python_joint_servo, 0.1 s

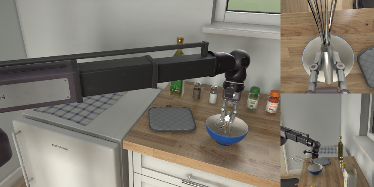R joints 49 197 176 -13 -101 -51, 547 -649 178, -29 0 -96, 0 100 0, 19. Torso joints 715. Camera -261 -678 655, 82 36 -45, 40 -92 -1
arm.servo_j([0.864, 0.197, 0.176, -0.228, -1.761, -0.885])
arm.gripper.move(0.019)
torso.move(0.715)

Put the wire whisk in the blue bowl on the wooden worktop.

arm.servo_j([0.864, 0.197, 0.176, -0.229, -1.761, -0.885])
arm.gripper.move(0.000)
torso.move(0.711)
